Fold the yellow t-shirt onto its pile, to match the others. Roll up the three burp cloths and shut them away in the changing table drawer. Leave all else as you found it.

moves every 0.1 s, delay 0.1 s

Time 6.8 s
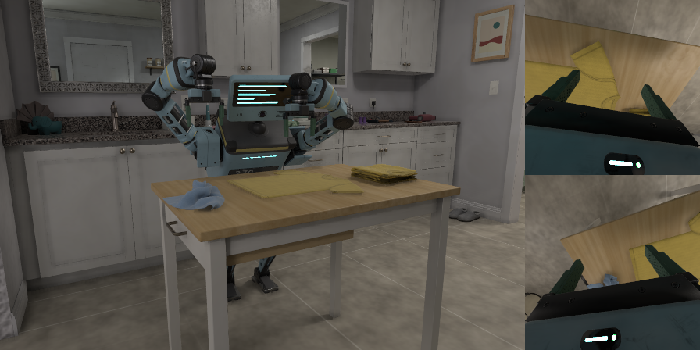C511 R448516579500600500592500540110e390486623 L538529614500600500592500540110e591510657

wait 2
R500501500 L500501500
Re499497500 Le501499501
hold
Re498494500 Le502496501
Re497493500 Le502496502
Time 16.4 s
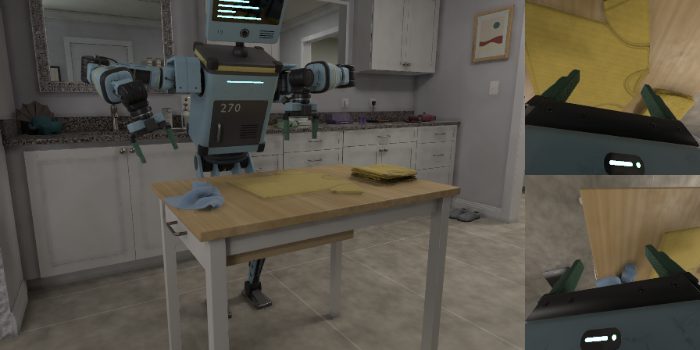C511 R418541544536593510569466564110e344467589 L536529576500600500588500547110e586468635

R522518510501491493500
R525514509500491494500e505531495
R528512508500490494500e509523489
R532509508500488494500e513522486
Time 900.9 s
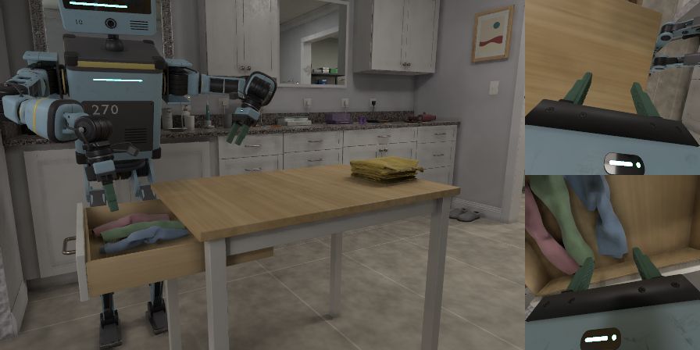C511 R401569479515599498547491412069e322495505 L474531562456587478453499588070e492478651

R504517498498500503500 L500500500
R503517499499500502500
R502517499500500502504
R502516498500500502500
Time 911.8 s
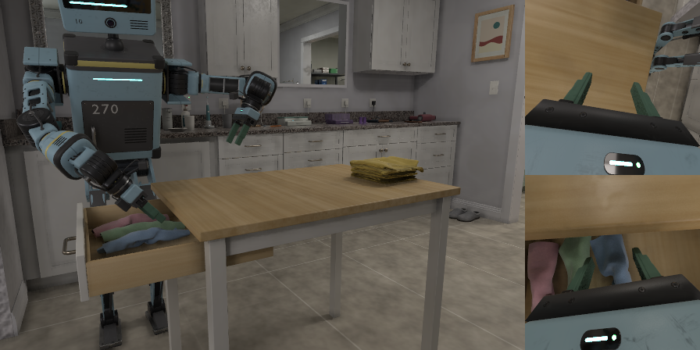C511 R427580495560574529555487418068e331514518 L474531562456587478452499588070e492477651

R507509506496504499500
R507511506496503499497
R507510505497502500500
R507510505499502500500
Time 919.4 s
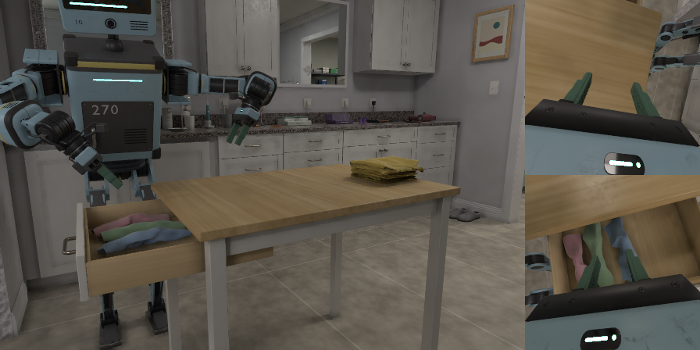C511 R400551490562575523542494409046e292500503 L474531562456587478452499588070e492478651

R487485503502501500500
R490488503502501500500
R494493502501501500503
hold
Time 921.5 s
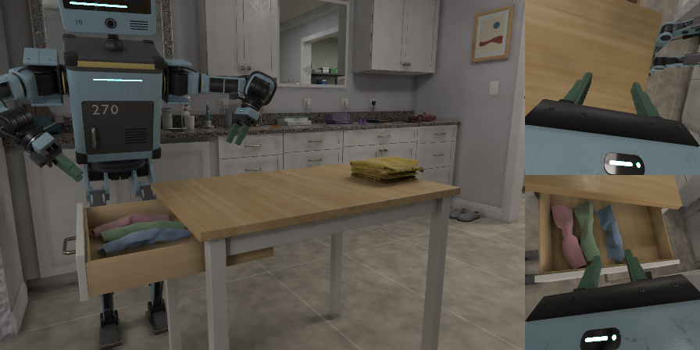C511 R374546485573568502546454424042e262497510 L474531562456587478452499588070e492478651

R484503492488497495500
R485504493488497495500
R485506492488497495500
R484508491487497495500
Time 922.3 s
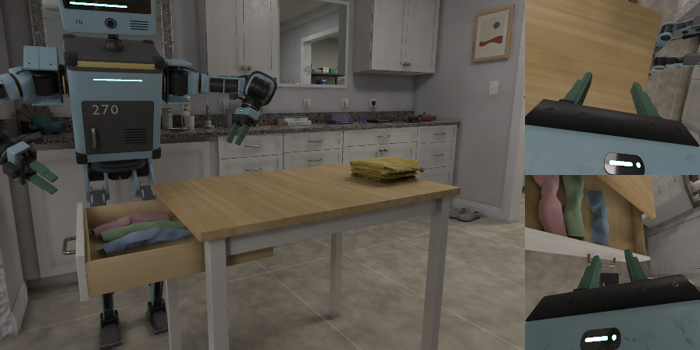C511 R361552478583554487542423452042e249499519 L474531562456587478452499588070e492478651

R488514493487496495500
R489513495488496495500
R492513496489497495500
R494513496489497496500
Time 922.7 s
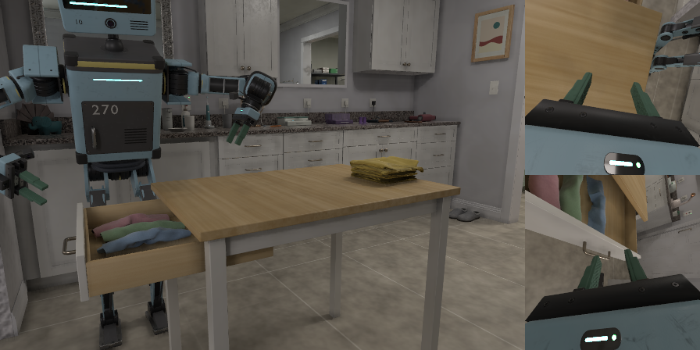C511 R355557475588544482538413469042e247508526 L474531562456587478452499588070e492478651

R496514497490497496500
R497513497491498496500
R498513498491498497500
R499514498491498497500
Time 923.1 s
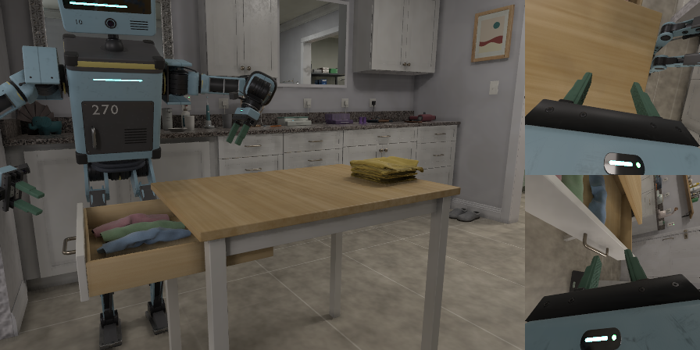C511 R354563473591536480533407484042e249520533 L474531562456587478452499588070e492478651

R499515497492498497500
R499516497492498497500
R499515497492498497500
R500515498493499497500
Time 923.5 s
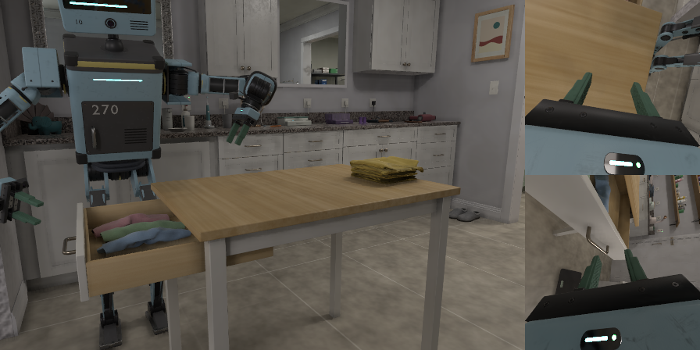C511 R353570472594528479528404498042e255529539 L474531562456587478452499588070e492478651

R500514498494499498500
R500513497494499498500e512511503
R501512497495499498500
R502511497497499499500
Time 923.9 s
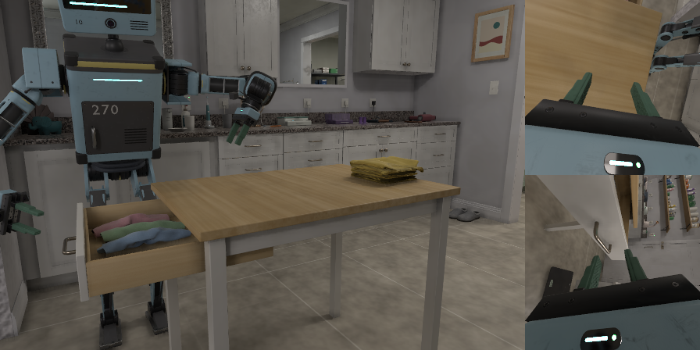C511 R353576471595523478525403506042e260535542 L474531562456587478452499588070e492478651

R504510497498499499500
R506509497498499499500
R509509497498500499500
R512509496498500500500
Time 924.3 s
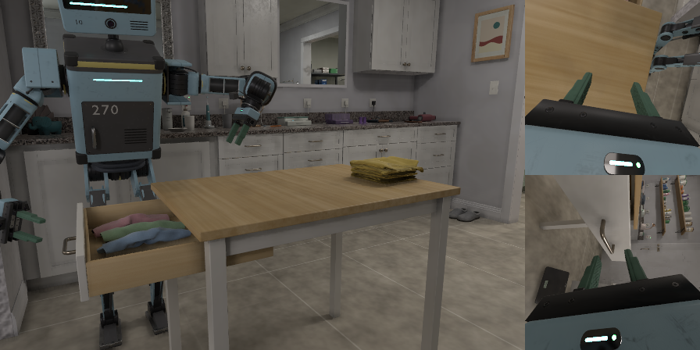C511 R356580470596520479523403510042e267538542 L474531562456587478452499588070e492478651

R514508497
R513507497499500500500
R511506497499500499500
R508504498
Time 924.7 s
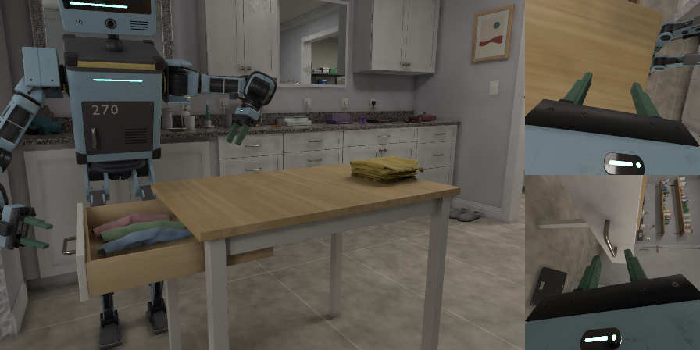C511 R361583469596520479523403512042e273540540 L474531562456587478452499588070e492478651

R505502499
hold
hold
hold
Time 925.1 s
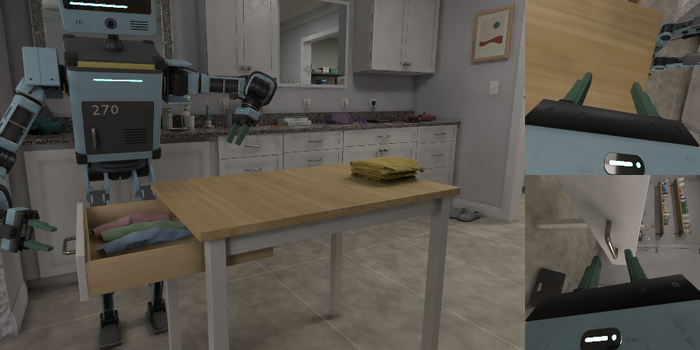C511 R363584468596519479522403512042e275540540 L474531562456587478452499588070e492478651

R505501499500500500503
R511502497500500500497
R515503496
R516504496500500500493
R516504496
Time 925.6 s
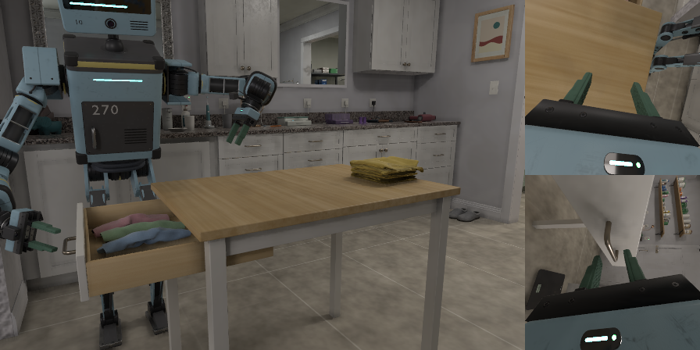C511 R367585467596519479522403512038e281541538 L474531562456587478452499588070e492478651

R515503496
R513503497
R511502497499500501495
R510502498
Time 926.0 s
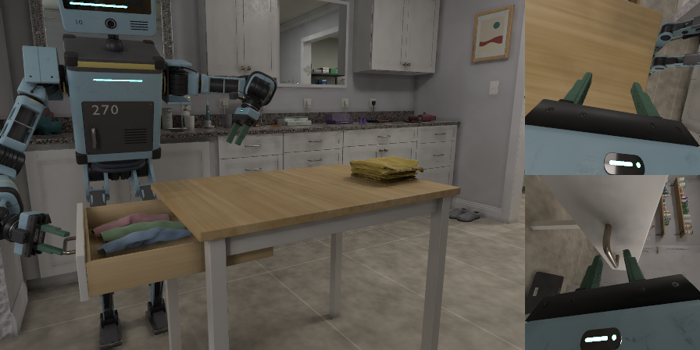C511 R374587465596519479522403513033e287541536 L474531562456587478452499588070e492478651

R508502498500500500497
R506502498
R505501498
hold
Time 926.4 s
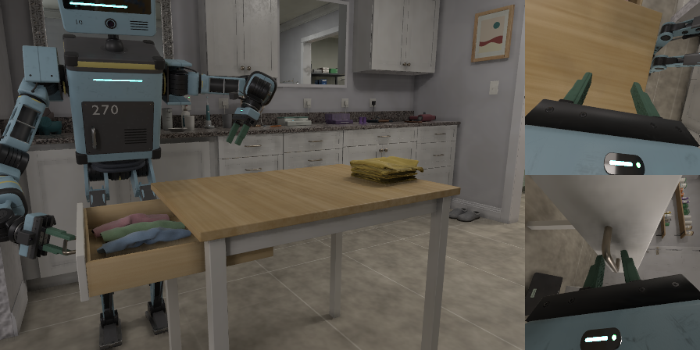C511 R377587465596519479522403513030e291541535 L474531562456587478452499588070e492478651

hold
R500500500500500500470
hold
hold
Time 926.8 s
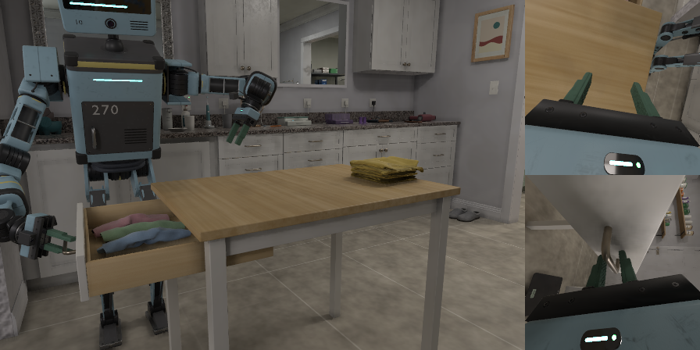C511 R377588465596520479523403513011e291541535 L474531562456587478452499588070e492478651

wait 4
R500498500
R500497500
hold
hold
R502497501
R505497502
R508497504
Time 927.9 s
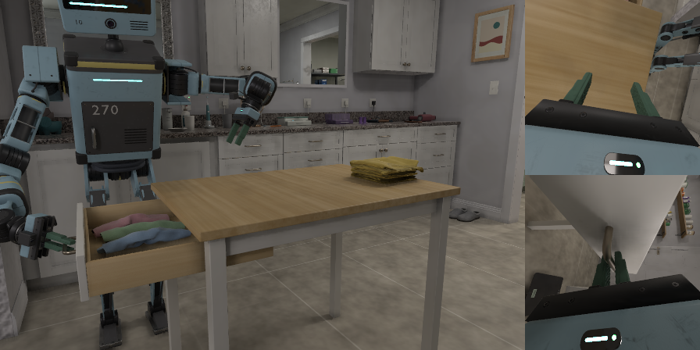C511 R377588465596520479523403513010e291541535 L474531562456587478452499588070e492478651

R510497505
R512497506
R513497507
R515497508
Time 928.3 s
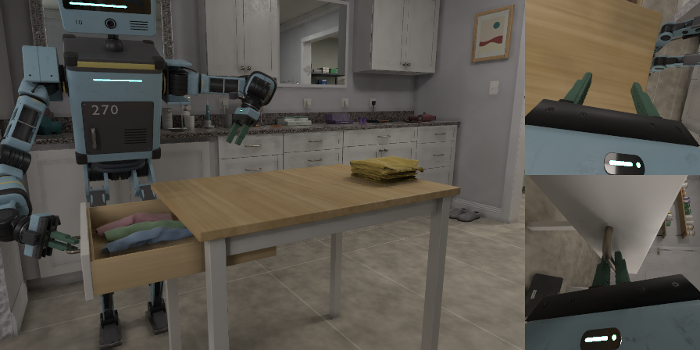C511 R381588466596520479523404513010e292542536 L474531562456587478452499588070e492478651

R517497509
R520497510e505501502
R522497511e507501502
R524497512e510502503
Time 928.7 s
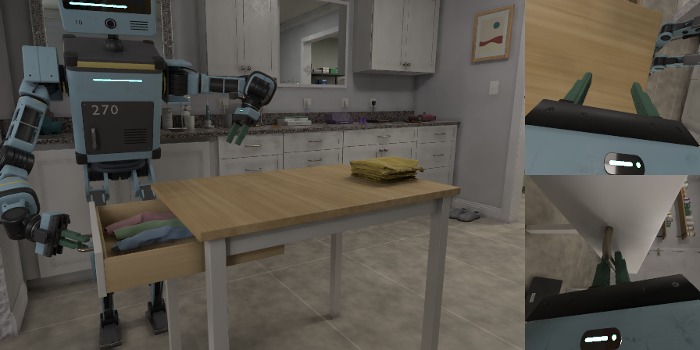C511 R387588470596520479523404513010e294543537 L474531562456587478452499588070e492478651

R526497514
R527497514
R527497514
R526497514
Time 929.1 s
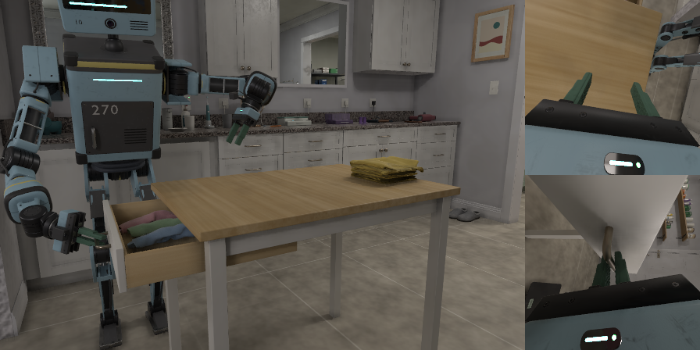C511 R396588475596520479523404513010e299544539 L474531562456587478452499588070e492478651

R526497514
R526497515
R526497515
R526497515
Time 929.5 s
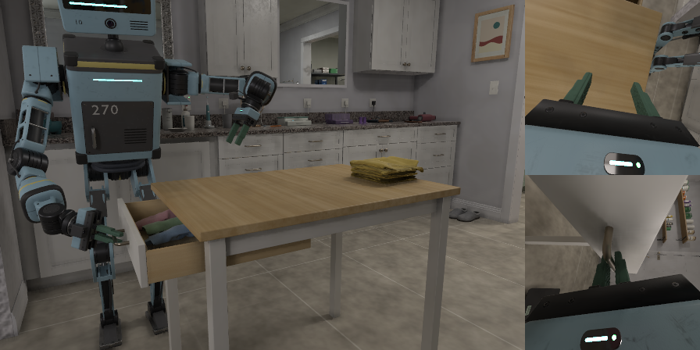C511 R406588480596520478523404513010e305545542 L474531562456587478452498588070e492478651

R527497516
R528497516
R528497516
R526497515e516498503
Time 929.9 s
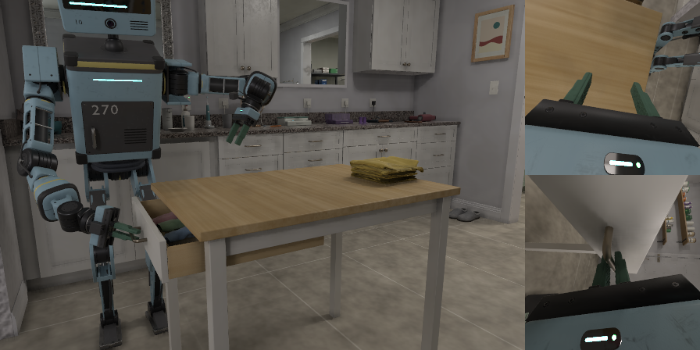C511 R417588485596520479523404513010e312545544 L474531562456587478452499588070e492478651

R524497514
R522498513
R520498512
R517497511
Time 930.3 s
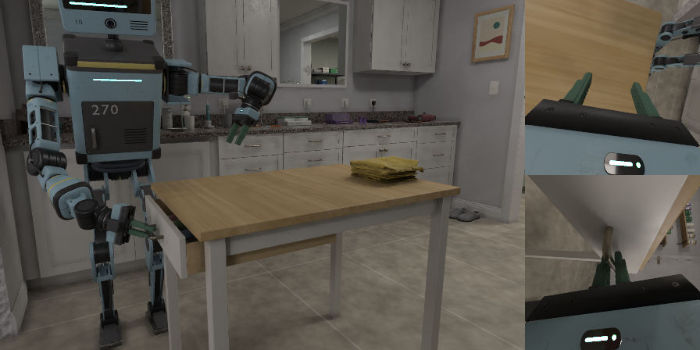C511 R425588490596520478523404513010e319544545 L474531562456587478452499588070e492478651

R515497510
R515497510
R515497510
R513497509
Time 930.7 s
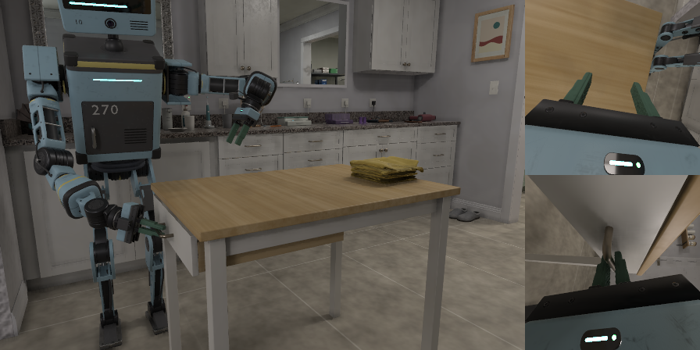C511 R431588493596520479523403513010e323543547 L474531562456587478452498588070e492478651

R512497509
R511497508
R510498508
R508498507
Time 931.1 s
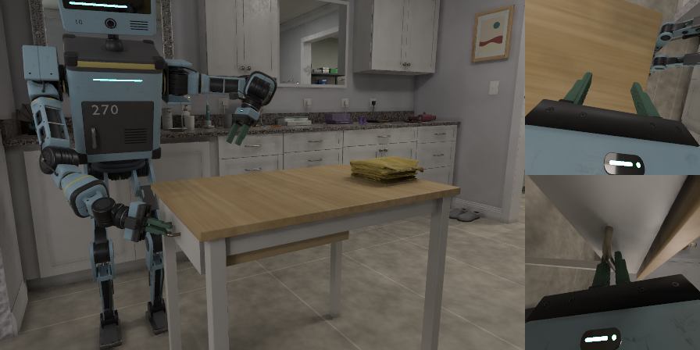C511 R435588495596520479523403513010e326543548 L474531562456587478452499588070e492478651

R507498506
R506498506
R506498506
hold
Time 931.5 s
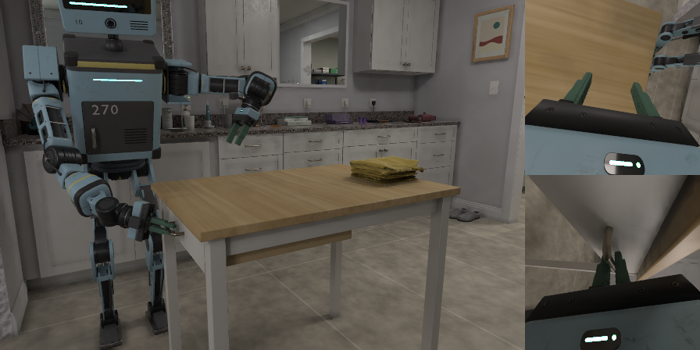C511 R436588496596520478523403513010e328542548 L474531562456587478452499588070e492478651

R504498505
hold
hold
hold
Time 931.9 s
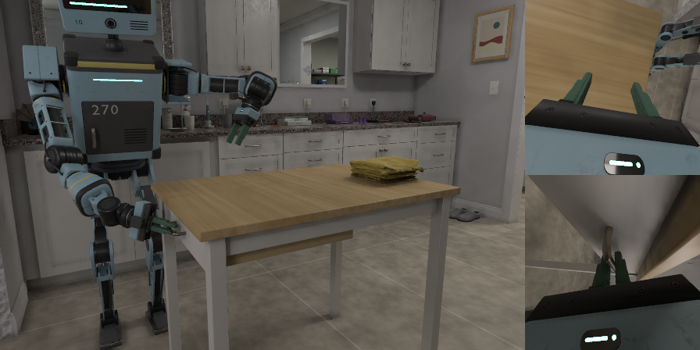C511 R437588497596520478523403513010e329542549 L474531562456587478452498588070e492478651

R503498504
R504498505
R505498505
R505498505
hold
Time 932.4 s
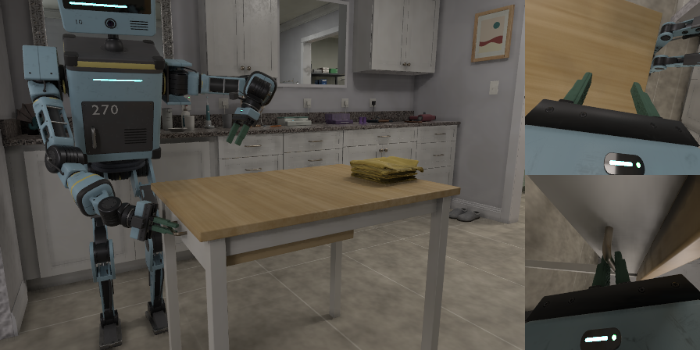C511 R438588497596520478523403513010e329542549 L474531562456587478452499588070e492478651

hold
R504498504500499500520
hold
hold
hold
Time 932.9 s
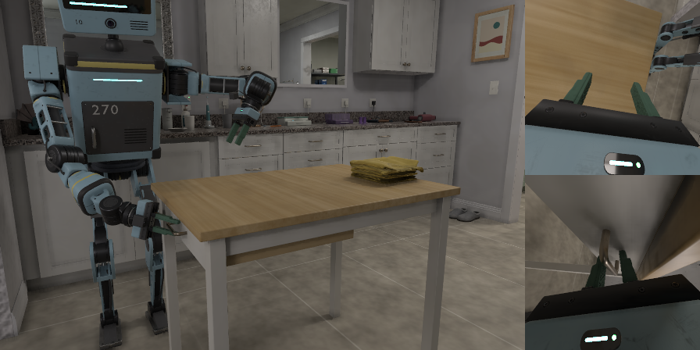C511 R438587497596520479523403513029e330542549 L474531562456587478452499588070e492478651

R501500503500500500504
R498499503
R495498504500500500505
R489499504
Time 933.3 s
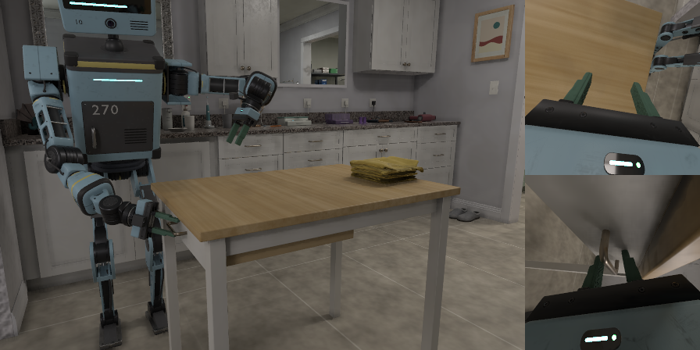C511 R438586498596520479523403513037e327543549 L474531562456587478452499588070e492478651

R484500503500500500503
R482499503
R482497503500500500504
R482497503e474505496
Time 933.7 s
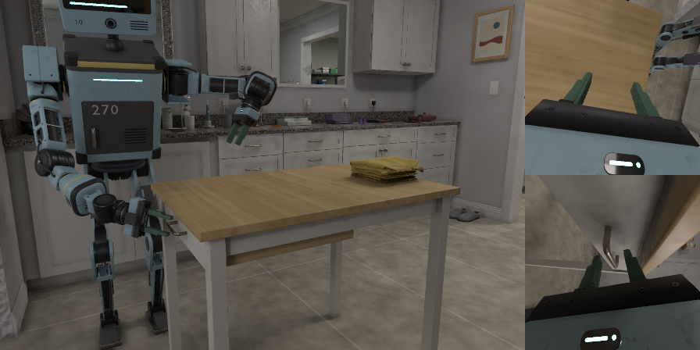C511 R430586499596520478523404513044e317546549 L474531562456587478452499588070e492478651

R482496503500499500505e475503495
R481495502e474502495
R480494502500500499504e473501496
R478493501e472501496
